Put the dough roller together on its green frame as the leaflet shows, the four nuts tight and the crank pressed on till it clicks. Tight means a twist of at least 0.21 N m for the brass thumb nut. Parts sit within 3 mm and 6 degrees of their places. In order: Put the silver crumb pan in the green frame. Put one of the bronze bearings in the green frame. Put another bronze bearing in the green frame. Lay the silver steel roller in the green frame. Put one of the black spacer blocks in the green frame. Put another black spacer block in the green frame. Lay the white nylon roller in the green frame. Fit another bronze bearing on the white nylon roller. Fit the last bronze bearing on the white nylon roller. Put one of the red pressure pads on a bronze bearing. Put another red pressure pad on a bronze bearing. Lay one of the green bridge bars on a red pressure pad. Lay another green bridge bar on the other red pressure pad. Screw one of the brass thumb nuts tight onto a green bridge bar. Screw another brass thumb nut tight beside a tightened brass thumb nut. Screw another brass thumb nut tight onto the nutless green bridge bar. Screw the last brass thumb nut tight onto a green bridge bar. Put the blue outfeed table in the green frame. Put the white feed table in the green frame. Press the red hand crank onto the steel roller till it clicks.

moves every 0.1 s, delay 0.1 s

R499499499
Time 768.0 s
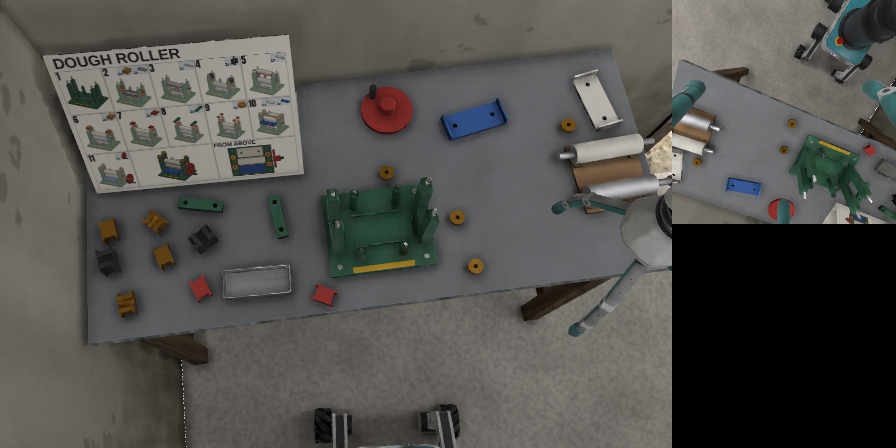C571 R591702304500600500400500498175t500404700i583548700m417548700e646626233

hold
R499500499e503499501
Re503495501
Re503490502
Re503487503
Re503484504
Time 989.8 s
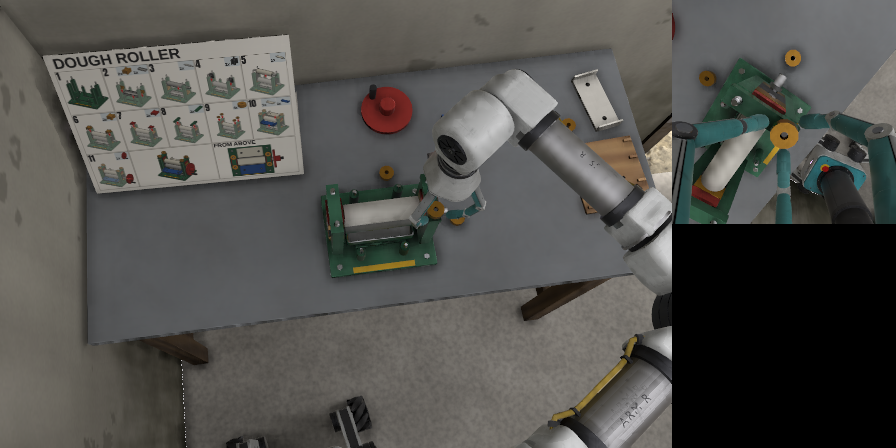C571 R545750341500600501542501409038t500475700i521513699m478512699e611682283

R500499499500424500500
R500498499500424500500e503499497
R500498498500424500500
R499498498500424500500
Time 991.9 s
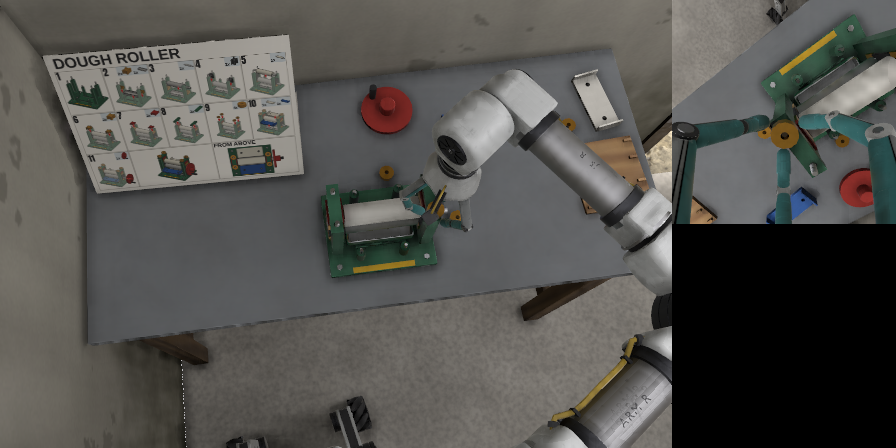C571 R544750341500600500447500585031t500480700i519511699m480511699e611683282

R499498499500506500500t500503500i496498500m504498500
R499498499501526500500t500501500i501500500m500501500
R499499499501549500500t500508498i491494497m510495497
R499499499500567500500t500516494i483490493m518489493
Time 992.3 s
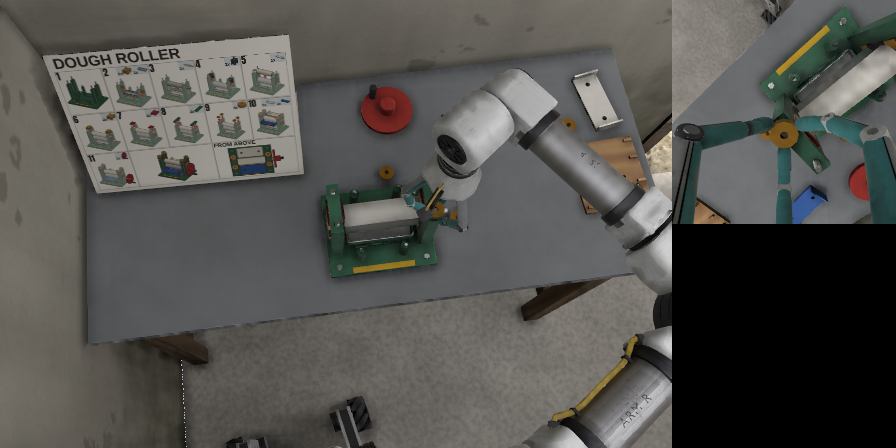C571 R544750341500600500471500596026t500481700i517510699m483510699e611682282

R498499499500574500500t500518493i479489492m520488492
R498499500500575500500
R499498500501576500500t500518494i478487491m520488492e501498499
R499498500501576500500t500520493i475485489m524487490
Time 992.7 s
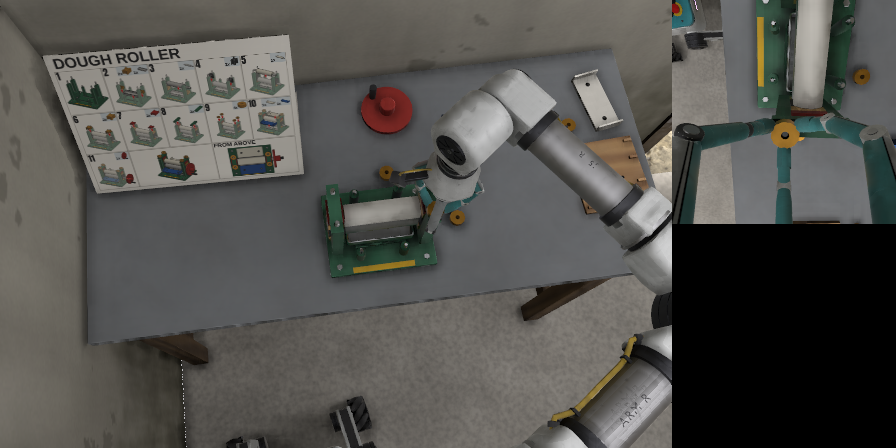C571 R544750341500600500564500577023t500483699i516509698m484509698e611682283

R499498500501576500500t500522492i474484488m526486489
R499498500500576501500t500521492
R499498500500576501500m525486489
R500498500501576500500
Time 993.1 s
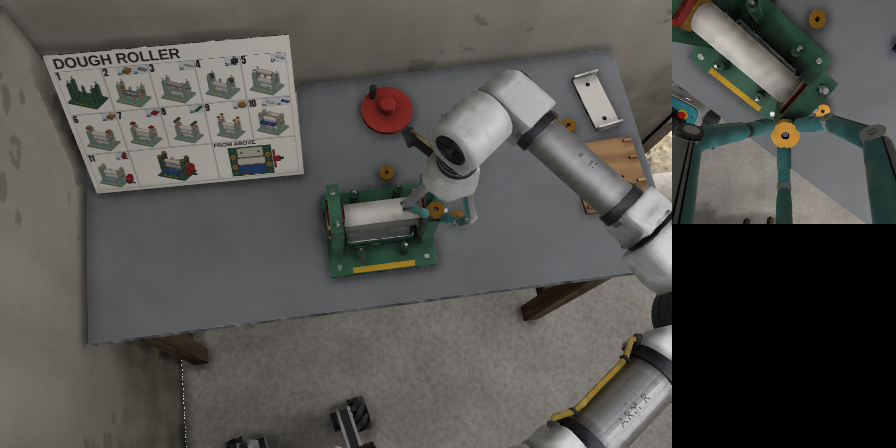C571 R544750341500600500600500509022t500484698i516509698m485509698e611682283

R500498500501576500500
R500498499500576500500e502497498
R500498499500576500500
R500498498500576500500i473483488m526486489
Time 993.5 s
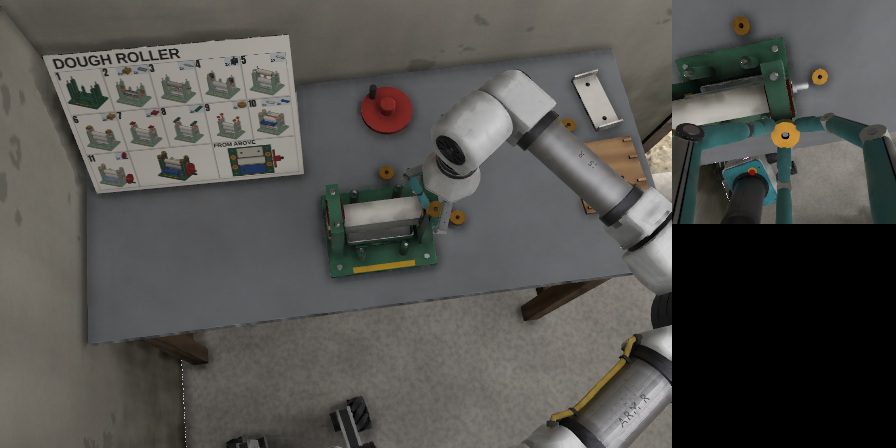C571 R544750341500600500569500428022t500484698i516509698m485509698e611682283

R500498498500576500500
R500498497500576500500
R500498497500576500500
R500498497500576500500
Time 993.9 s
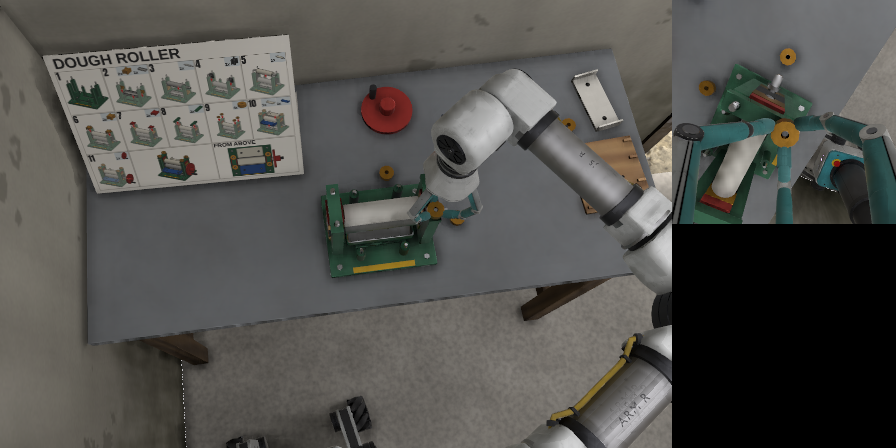C571 R544750341500600500486500401022t500483698i516508698m485509698e611683283

R499498497500576500500e500500499
R499498497500576500500
R498498497500576500500
R498498497500576500500
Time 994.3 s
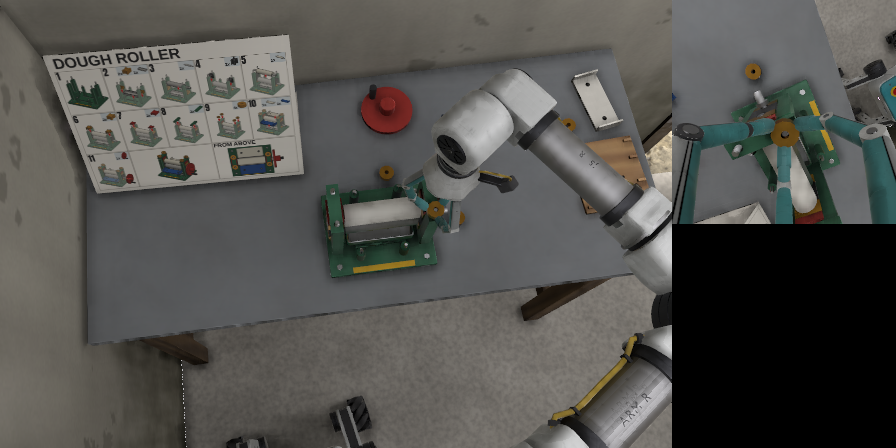C571 R544751342500600500414500450022t500483698i516508698m485509698e611683282

R498498497500576500500e500500500
R498498497500576500500t500522492i472485487
R497498497500572500500
R497498498500551501500
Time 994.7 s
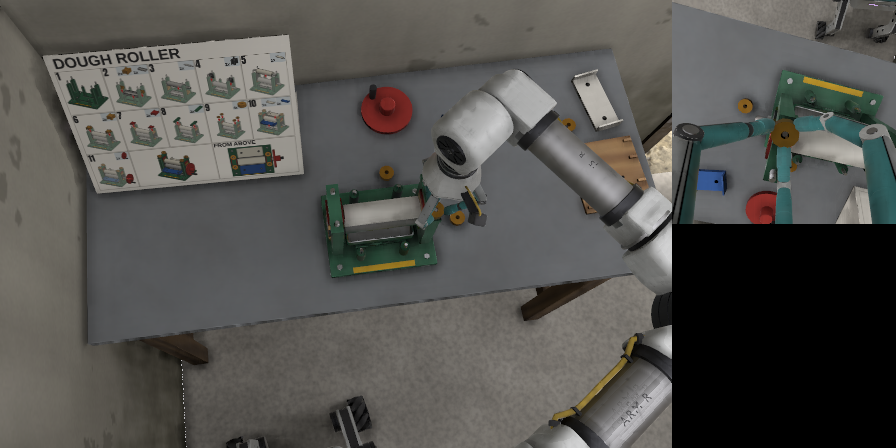C571 R545751341500600500407500536022t500483698i516509698m485509698e611683283

R497498498i472484487m527487488
R497498498500509500500
R497498498500502500500
hold
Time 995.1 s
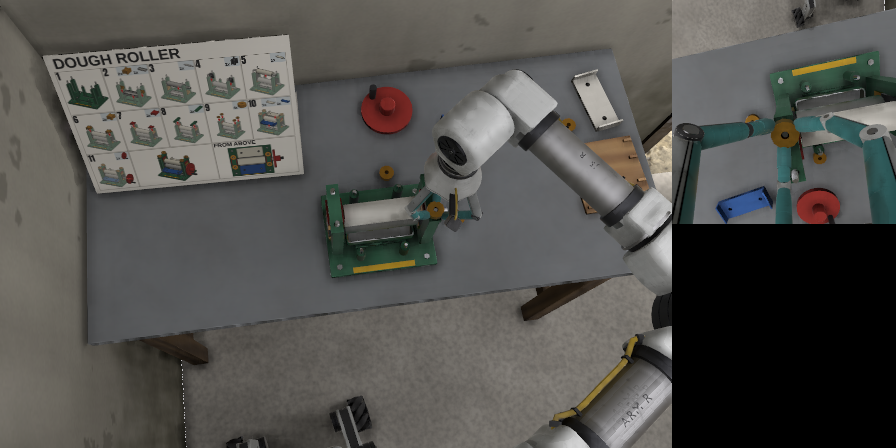C571 R545751341500600500418500557022t500483698i516509698m485509698e611683283

hold
R499498498500500500500
hold
hold
Ri472483487m528487488
R499498498
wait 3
R498498499500499500500t500515495i480487492m520491492
R498498499500494500500t500504499i494496498m506497498
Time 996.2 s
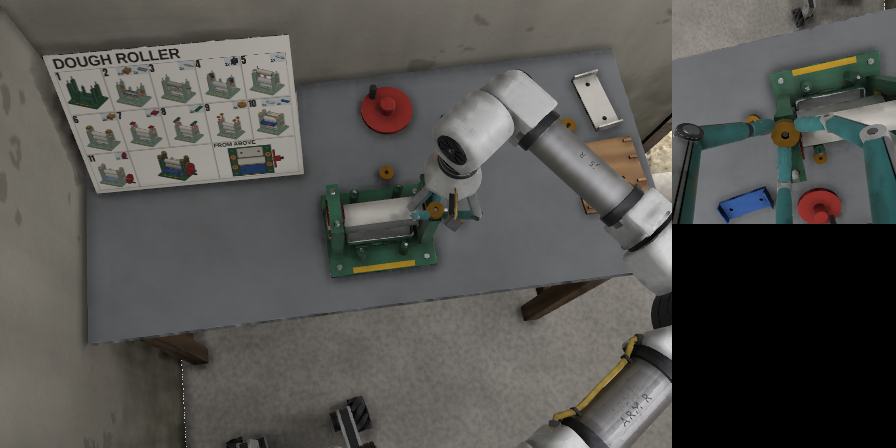C571 R545751341500600500418500557022t500483698i516509698m485509698e611683282

R497498499500473500500t500499500i501500500m499500500
R498498498500450500500t500499500i501501500m499501500
R498498498500433500500t500499500i502501500m499502500
R499498498500427500500t500499500i502501500
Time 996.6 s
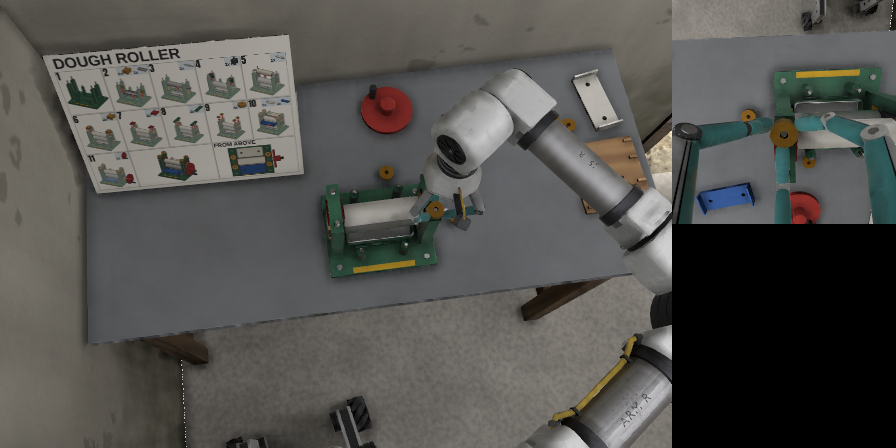C571 R544750341500600500403500524027t500480699i517510699m482509699e611683283

R499499499500425500500t500498500i503501500m498502500
R499499499500424500500t500498499i502501500e502498498
R499499499501424500500m499501500
R499498498501424500500t500498500m499501500
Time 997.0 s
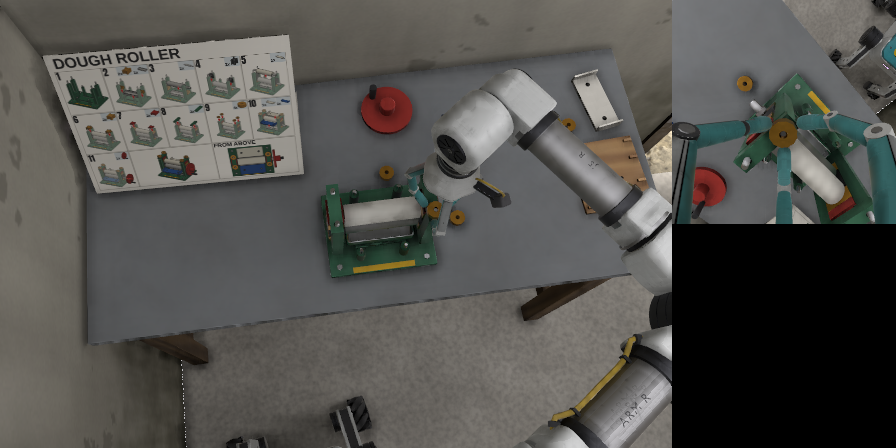C571 R544751341500600500420500440032t500478698i520511699m481511699e611683283

R499499498500424500500t500498501i501501500m498501500
R499499498500424499500t500498501
R499499499500424499500i501501501m498501501
R500498499501424500500
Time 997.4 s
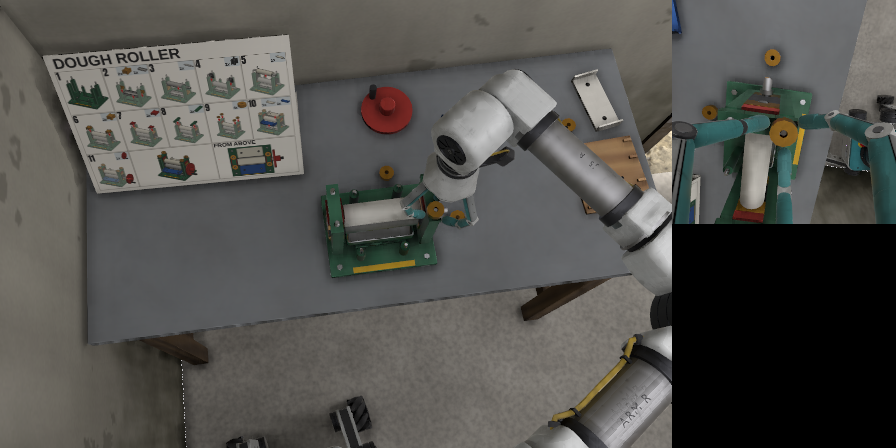C571 R544750341500600500498500400036t500476699i521512699m479512699e611683283

R500498499500424500500t500499501e502496498
R500498499500424500500
R499498499500425500500t500499500
R499498499500425500500
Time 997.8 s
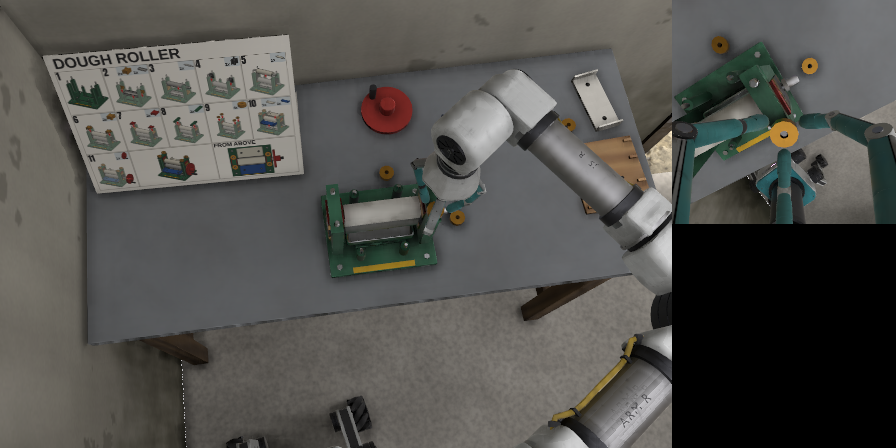C571 R544750341500600500577500436038t500475700i522512700m478513700e611683283

R499499498500424500500
R500499498500424500500
R499499498500424500500
R499498499500424500500
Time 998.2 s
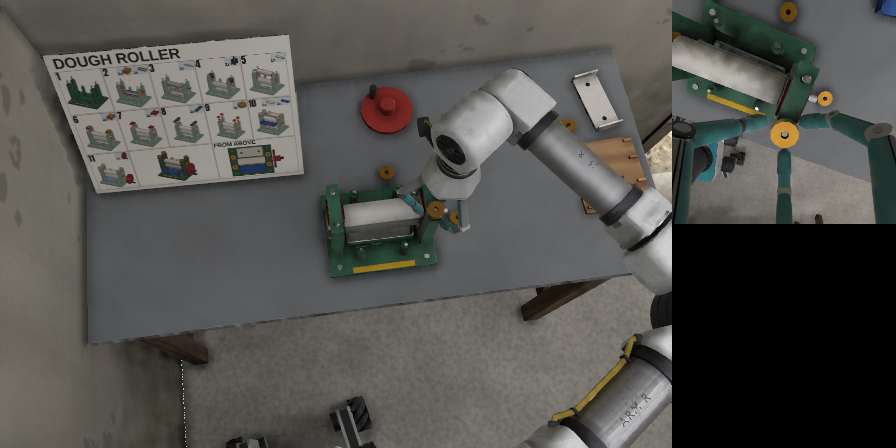C571 R544750341500600500598500520038t500474699i522512700m478513700e611683283

R499498499500424500500e501497499
R499499499500424500500
R500498499500424500500
R500498498500424500500
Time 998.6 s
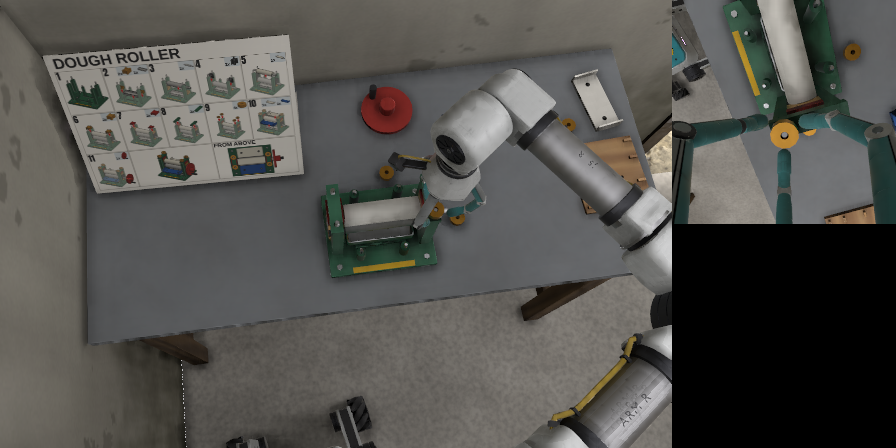C571 R544750342500600500545500589038t500474699i522512700m478513700e611682283

R500498498500424500500
R499498498500428500500
R499498499500449500500
hold
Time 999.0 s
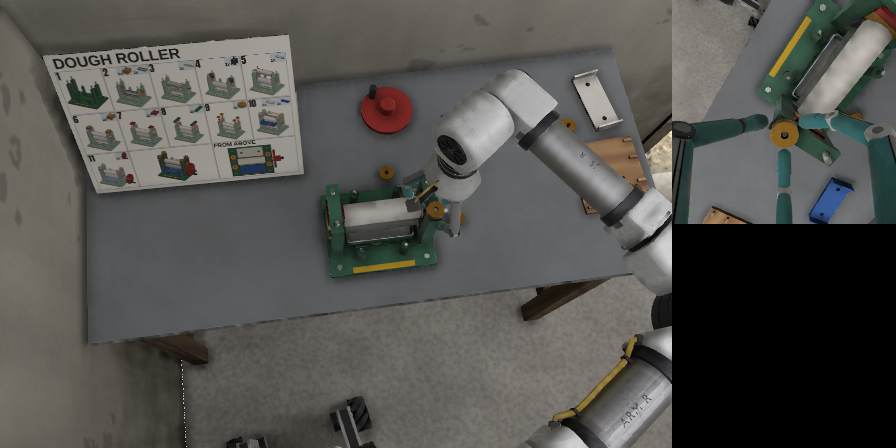C571 R544750341500600500460500592038t500474699i522512700m478513700e611683282

hold
hold
R499499498
hold
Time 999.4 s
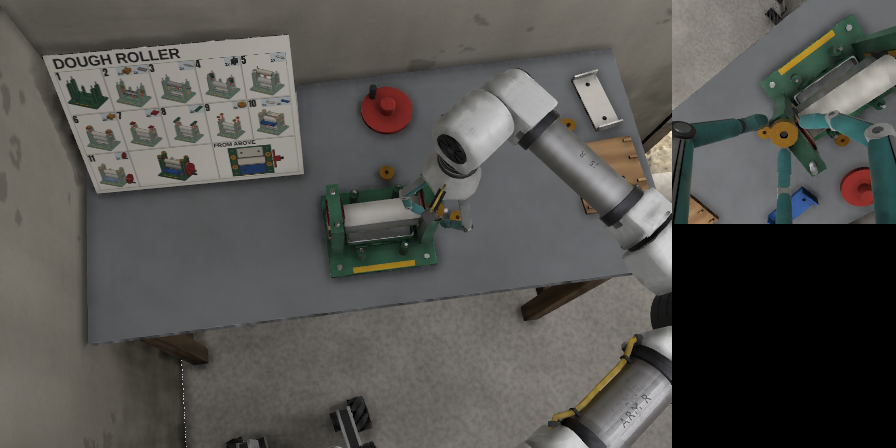C571 R544750341500600500448500585038t500474699i522512700m478513700e611683283

hold
Rt500502500i497498500m503498500
Rt500505500i495497500m505497500
R500499499500501500500
R500499499501506500500t500504500i496498500m505497500
R500499499501527500500t500501500i499500500m501499500
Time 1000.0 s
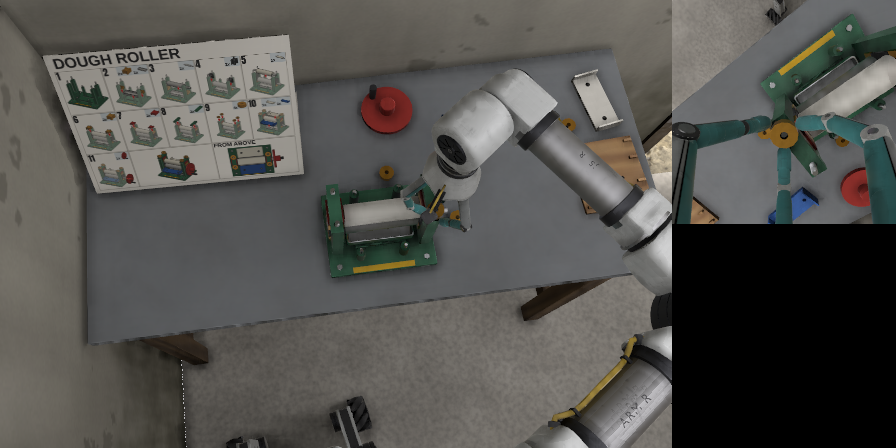C571 R544750341500600500449500586029t500479699i517510700m482511700e611683282

R500498499500550500500t500506498i490494497m510494497
R500499498500566500500t500514495i480489492m519488492e501497499
R499499499500573500500t500515495i479488491m520488491
R499498499500575500500i478490491m518489492
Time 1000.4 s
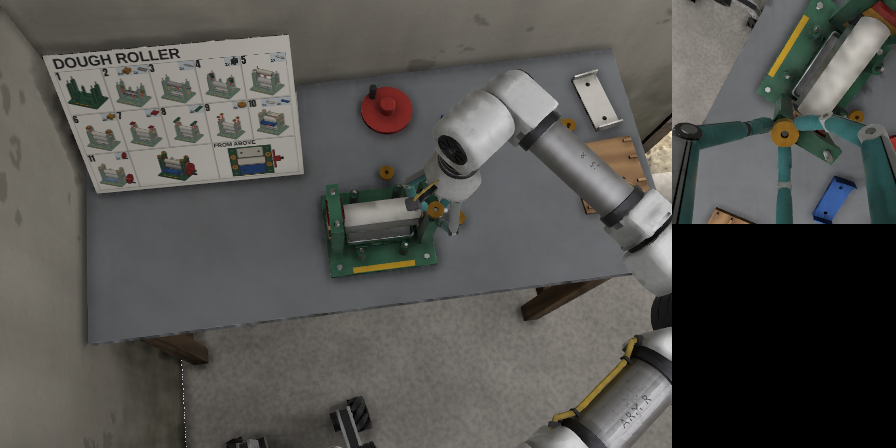C571 R545750341500600500503500600023t500482698i517508699m485509699e611682282

R499498499500576500500t500516495i474488490m522488491
R499498499500576500500t500520493i471486487m526486489
R499498499501576500500t500521492i469485486m527485487
R499498499501576500500m527485488
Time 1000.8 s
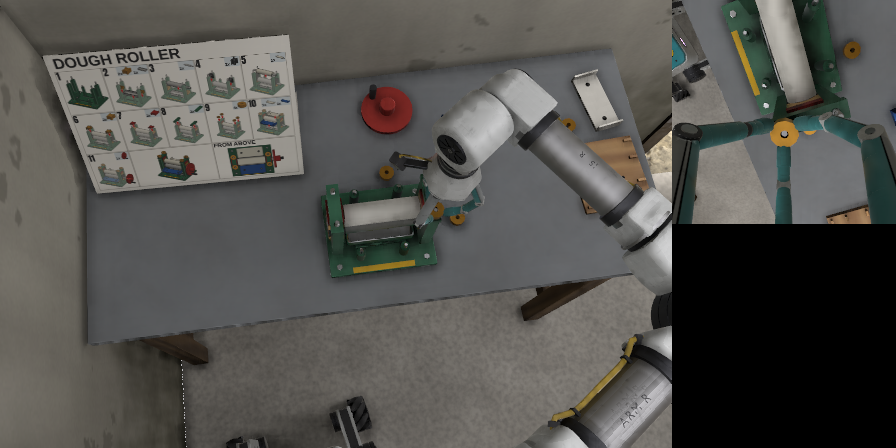C571 R545750341500600500580500560023t500482698i516508699m485508699e611683283

R499498499501576500500m527486488e502497498
R499498499500576500500i469484486m529485487
R499498499500576500500t500521492i468483485
R499498499500576500500m530485486
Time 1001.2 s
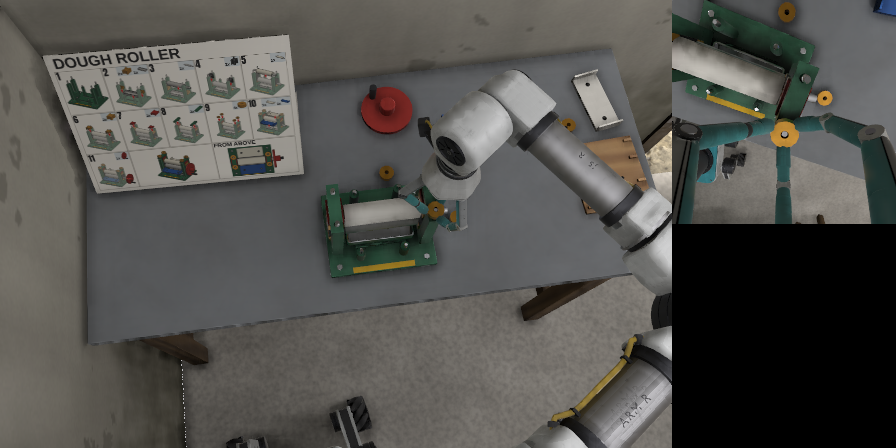C571 R544750341500600500597500475022t500483698i516509699m485508699e611683283

R500497499500576500500
R499497498501576500500t500521492
R499497498501576500500
R500497498501576500500
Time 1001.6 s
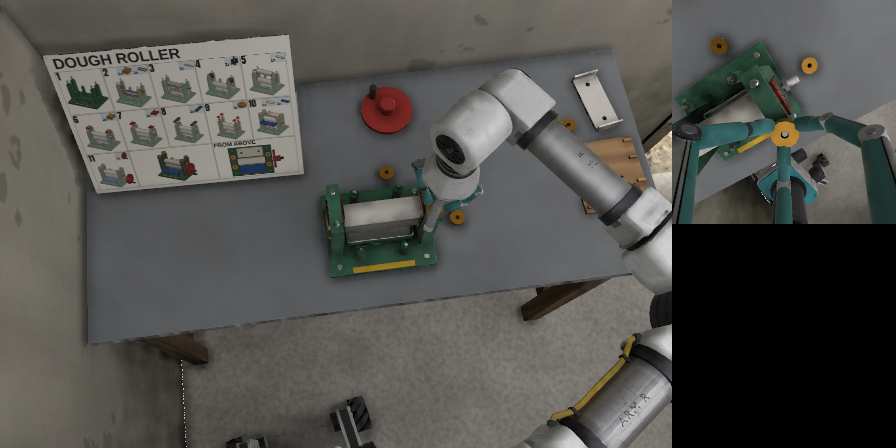C571 R544751341500600500540500408022t500483698i516508699m485508699e611683283

R500497498500576501500t500522492i467483484m531485486e501499498
R500497498500576501500
R500497498500576500500
R499498498500576500500
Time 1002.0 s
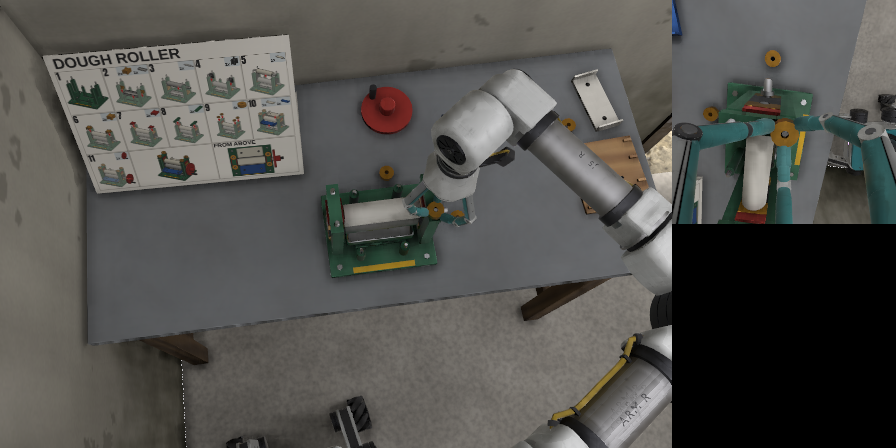C571 R544751341500600500453500412022t500483698i516508699m485508699e611683282

R499498497500576500500
R499498497500576500500e501499499
R498498497500576500500
R498498498500576500500
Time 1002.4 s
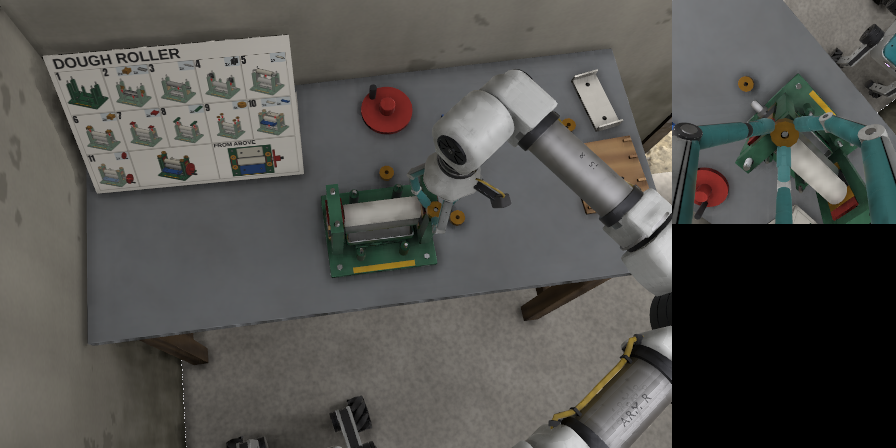C571 R544751342500600500402500482022t500483698i516508699m485508699e611683282

R498498498500572500500
R497498498500551500500
R497498498500527500500m531486486
hold
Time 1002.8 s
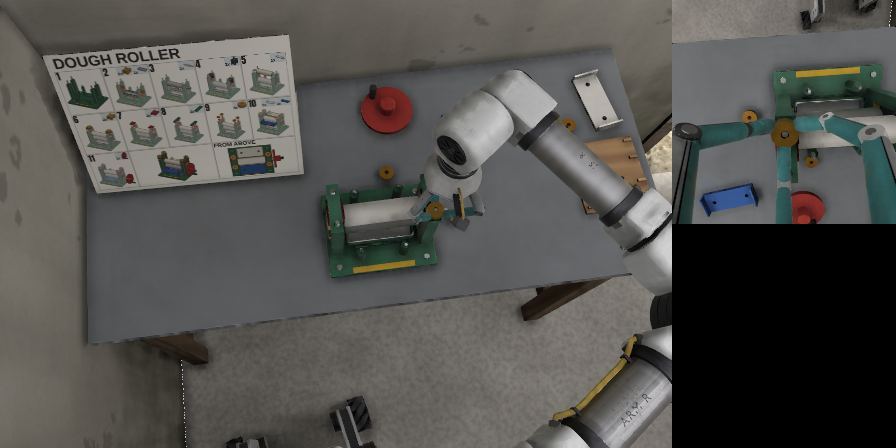C571 R545751342500600500416500554022t500483698i516508699m485508699e611684283

hold
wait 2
R499498498500500500500
hold
hold
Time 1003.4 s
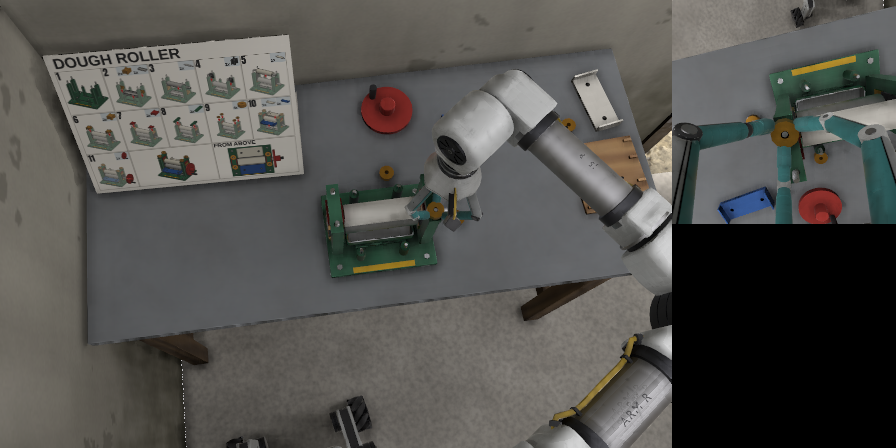C571 R545751341500600500418500558022t500483698i516509699m485509699e611684283

hold
R499498498500500500500
Rt500521493i466483484m532487486
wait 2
R498498498500499500500t500515495i476488490m523490491
R498498499500494500500t500504499i493496498m507497498
R498498499500473500500t500499500i501500500m499500500
R498498499500450500500t500499500i501501500m499501500
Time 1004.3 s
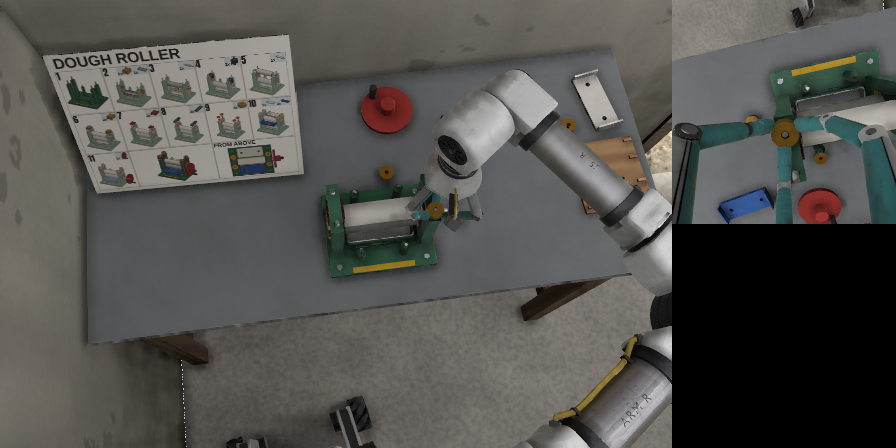C571 R545751341500600500416500554024t500482698i516509699m484509699e611684283

R499498499500433500500t500499500i502501500m499502500
R499499499500427500500t500498500i502501500m500502500
R499499499501425500500t500497500i503501500m499502500
R499499499501424500500
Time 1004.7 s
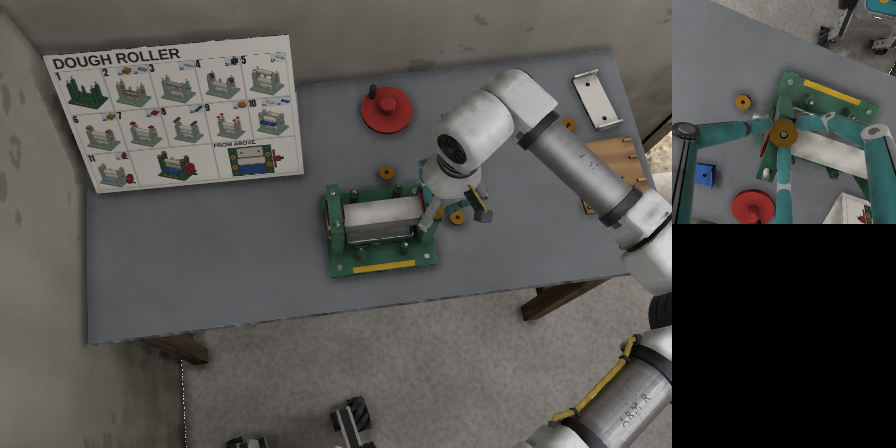C571 R544751341500600499402500482029t500479698i519511699m483510699e611684283

R499499498501424499500i502501500m497501500e502496498
R499499498500424499500t500499501m497501500
R499498498500424499500t500498501i501501500m497501500
R499498499500424500500i501501500
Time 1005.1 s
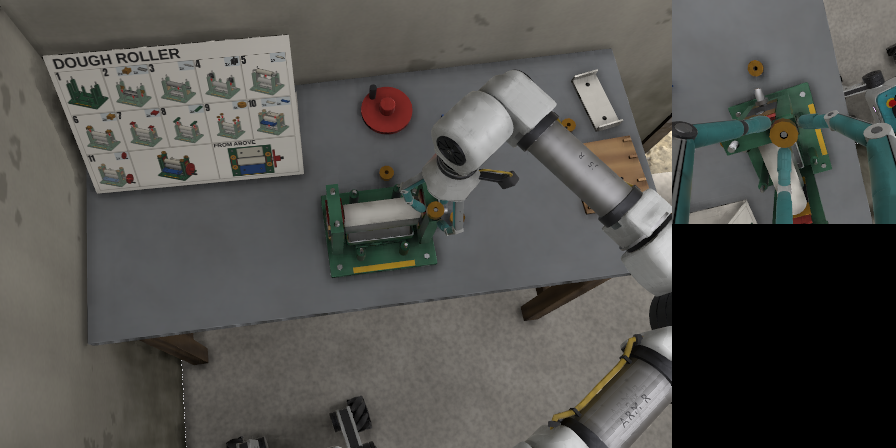C571 R544751341500600500453500411035t500477699i521512699m479512699e611683283

R500498499500424500500
R500499499500424500500t500499500
R500499498500424500500
R499499498500424500500
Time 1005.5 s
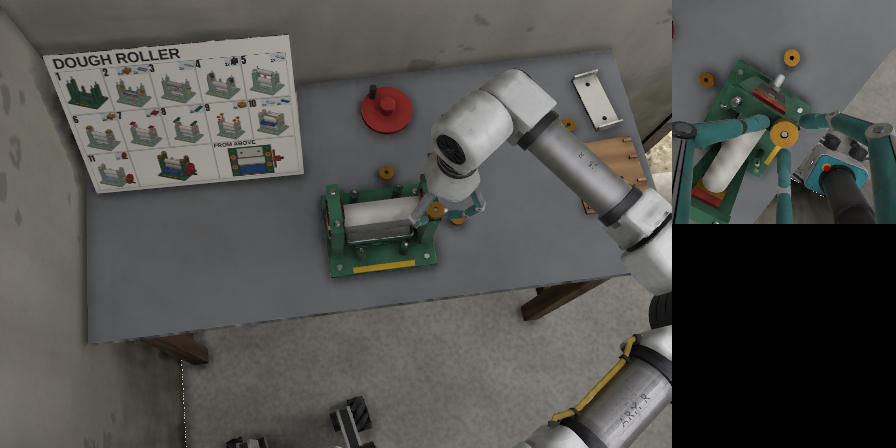C571 R544751341500600500541500409037t500475699i522513699m478513699e611684283

R499499499500424500500e502498498
R499499499501424500500
R499499499501424500500
R499498499500425500500
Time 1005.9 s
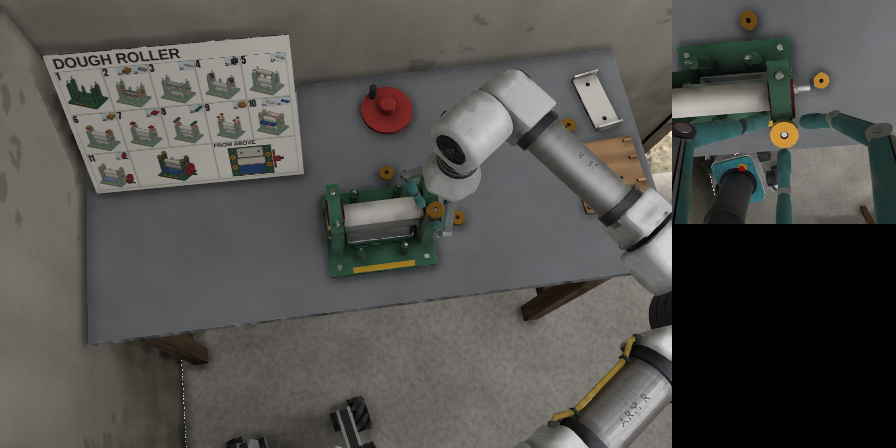C571 R545751341500600500597500475038t500475699i522513699m478513699e611684283

R499498499500425500500
R499498499500424500500
R499499498500424500500
R500499498500424499500e502496498
